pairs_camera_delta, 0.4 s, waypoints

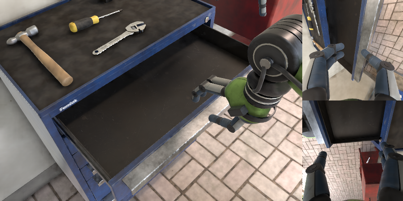R 262 -289 767, 5 67 74, -68 -52 51, 126, tips 0 -75 146, 12 74 147, -12 74 147. L 124 14 571, -44 12 89, 52 84 14, 41, tips 0 30 146, 12 -29 147, -12 -29 147. Camera 1445, -5 -66 -75

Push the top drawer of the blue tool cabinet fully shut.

R: position x=+1 y=+1 z=-1 | L: position x=+54 y=+81 z=+18 rotation rx=+4.3 ry=-3.0 rz=+2.4 grip=-29 thumb thumb_x=+0 thumb_y=-14 thumb_z=-2 index index_x=+0 index_y=+13 index_z=-1 middle middle_x=+0 middle_y=+13 middle_z=-1
